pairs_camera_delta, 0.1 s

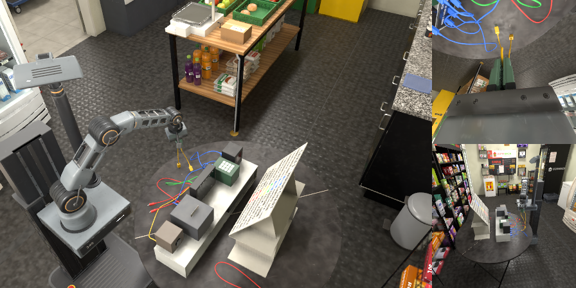R -185 -10 1763, 7 62 78, -92 35 -20, 3. Base. Camera 1535, 1 -70 -72

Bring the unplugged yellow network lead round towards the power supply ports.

position x=-14 y=+11 z=+2 rotation rx=-0.6 ry=-0.7 rz=-0.1 grip=-3 | base forward=+0 left=+0 turn_left=+0.0
